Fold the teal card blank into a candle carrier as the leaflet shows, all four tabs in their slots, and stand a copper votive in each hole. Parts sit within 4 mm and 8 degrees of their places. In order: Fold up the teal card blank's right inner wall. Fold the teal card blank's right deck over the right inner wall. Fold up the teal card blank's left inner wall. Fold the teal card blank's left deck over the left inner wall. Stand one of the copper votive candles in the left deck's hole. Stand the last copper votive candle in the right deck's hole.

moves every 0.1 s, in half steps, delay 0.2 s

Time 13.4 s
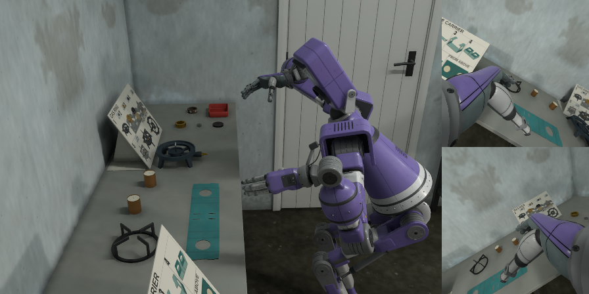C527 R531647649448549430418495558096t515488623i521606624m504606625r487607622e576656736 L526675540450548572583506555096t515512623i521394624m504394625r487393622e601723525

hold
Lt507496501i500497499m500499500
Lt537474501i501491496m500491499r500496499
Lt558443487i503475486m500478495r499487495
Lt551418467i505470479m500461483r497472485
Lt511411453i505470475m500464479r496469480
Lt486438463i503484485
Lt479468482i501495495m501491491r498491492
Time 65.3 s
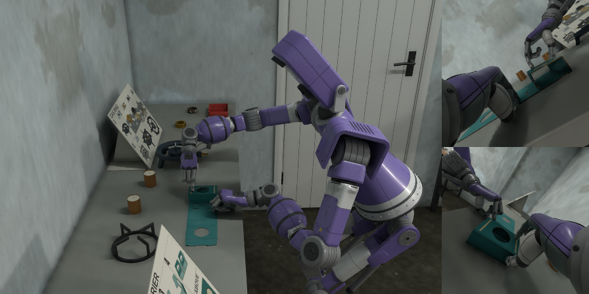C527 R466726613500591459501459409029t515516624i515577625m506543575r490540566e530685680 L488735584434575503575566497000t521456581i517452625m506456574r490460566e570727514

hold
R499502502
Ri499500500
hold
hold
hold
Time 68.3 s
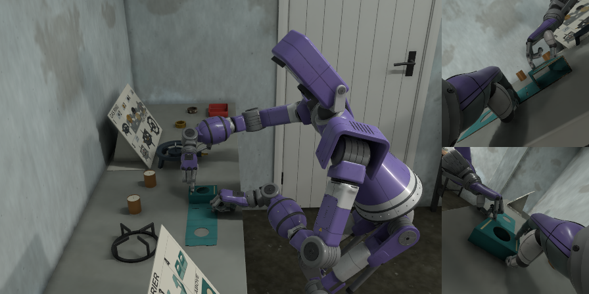C527 R466728614500591458501458409029t515516625i515578625m506543575r490540566e530685680 L488735584434575503575566497000t521456581i517452625m506456574r490460566e570727514

hold
Li501510496
Ri500499499 Li501509496
Ri500498499
R500500500
R500482500 L501514498i501508497
R498460499500502500500 L501504496i501508497e493494494
R501448498498508501500i500500501 L500484494497504495500
R509454498498516501500i500501501 L499464487497508495500i501508497
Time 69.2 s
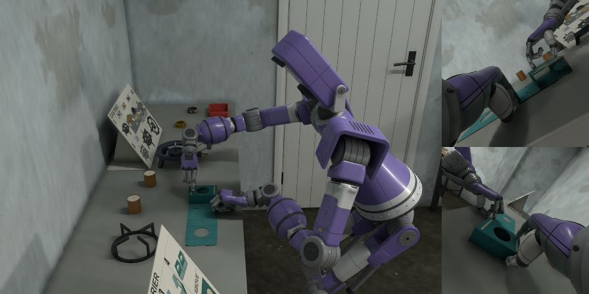C527 R467725614500591459501459409028t515516625i515576625m506543575r490540566e531684682 L488734584435576503576565497000t521456581i517453624m506456574r490460566e570726514

R515468498497524503500 L497456479493518494500i501507497
R518482496495530503500 L498466470492528492500i499500500
R518490494495532505500e540492550 L495472464490532491500i500498501
R518492494495532505500 L495476464490534489500i500497501
R518492496495530505500 L495476465490532489500i500498501
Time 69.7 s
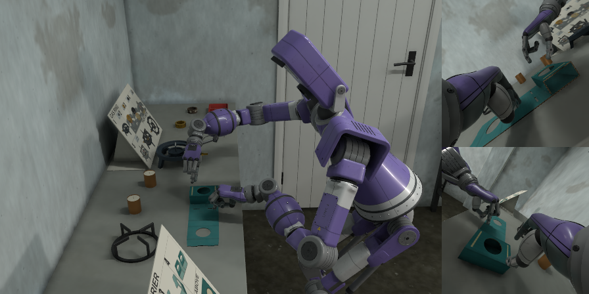C527 R469717613490590457484456411029t515516625i515577626m506543575r490540566e539681693 L487727580440580509578560482000t521457581i518458623m506456574r490460566e566716501

R518492496495530503500 L495476464490532489500i499498501
R516492496495530503500 L495476464490534489500
R516492494495530505500 L497478466490532489500i499497501
R516494496495528505500 L496480468490530491500
R514492495495524503500 L497482472492526492500
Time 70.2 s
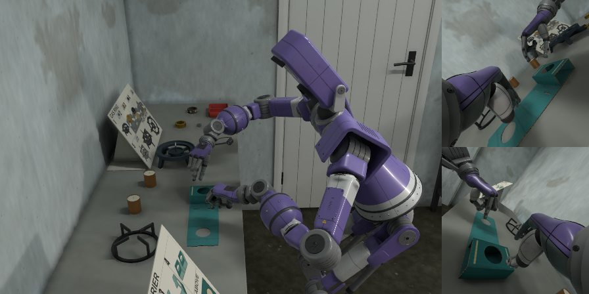C527 R472714612475588459463452421029t515516625i515577626m506543575r490540566e546676702 L486721571451586517573551454000t521456581i518454624m506456574r490460566e563696484

R509494496498514501500e502468509 L497490481
L498496491499506498500
hold
hold
hold
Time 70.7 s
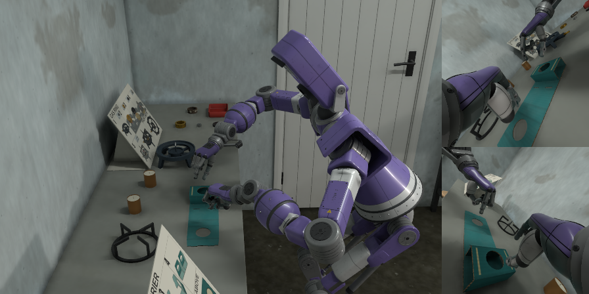C527 R475713611467586461453449428029t515516625i515577626m506543575r490540566e547670704 L486718566458589519568545441000t521456581i517452625m506456574r490460566e563687479

hold
R500500500
hold
R502498501
hold
R500500500
hold
Rt503501500i500503500
Rt526512499i501515499m499501514r500499505
Rt548535488i504538492m498525543r499506530
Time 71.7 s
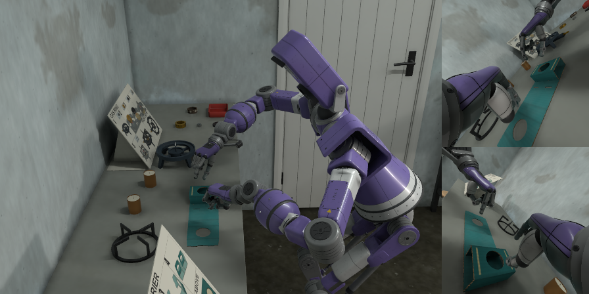C527 R475713611468586461453449428029t515516625i515577626m506543575r490540566e547670704 L486718566458589519568545442000t521456581i517452625m506456574r490460566e563687479

Rt550556471i509556477m497576546r496544553
Rt525567457m499606512r493589537
Rt493558458i507524484m500585484r490595502
Rt484535474i504509492r498563478
Rt493511491i502504497m501504496r501515491
